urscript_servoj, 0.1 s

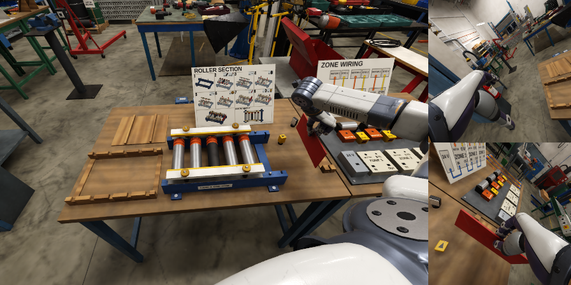R joints 54 83 -65 96 54 -101 124, 409 -616 165, 0 0 -100, -37 -93 0, 0, tips 16 39 124, 23 53 125, 7 51 126, -10 43 56, -22 41 51. L joints 114 98 -74 130 79 -70 34, 441 395 485, 42 0 -91, -91 0 -42, 96, tips 15 12 123, 21 -106 124, 4 -106 125, -13 -107 122, -28 -104 102. Torso joints 797. Base. Camera 122 -37 659, 61 -31 -72, -45 -89 0
servoj([0.9392, 1.4530, -1.1336, 1.6749, 0.9469, -1.7568, 2.1656]) # right
rq_move(255) # right
set_thumb([0.016, 0.039, 0.124]) # right
set_index([0.023, 0.053, 0.125]) # right
set_middle([0.007, 0.051, 0.126]) # right
set_ring([-0.010, 0.043, 0.056]) # right
set_little([-0.022, 0.041, 0.051]) # right
servoj([1.9942, 1.7023, -1.2970, 2.2607, 1.3866, -1.2263, 0.6013]) # left
rq_move(0) # left
set_thumb([0.015, 0.012, 0.123]) # left
set_index([0.021, -0.106, 0.124]) # left
set_middle([0.004, -0.106, 0.125]) # left
set_ring([-0.013, -0.107, 0.122]) # left
set_little([-0.028, -0.104, 0.102]) # left
set_torso([0.797])
set_base([0.000, 0.000, 0.0000])

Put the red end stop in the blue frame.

servoj([0.9590, 1.3870, -1.1285, 1.7212, 0.9442, -1.8422, 2.2376]) # right
rq_move(254) # right
set_thumb([0.018, 0.065, 0.112]) # right
set_index([0.021, 0.041, 0.120]) # right
set_middle([0.005, 0.037, 0.118]) # right
set_ring([-0.010, 0.042, 0.056]) # right
set_little([-0.021, 0.042, 0.051]) # right
servoj([1.9928, 1.7052, -1.2991, 2.2617, 1.3859, -1.2226, 0.6006]) # left
set_base([0.000, 0.000, 0.0001])
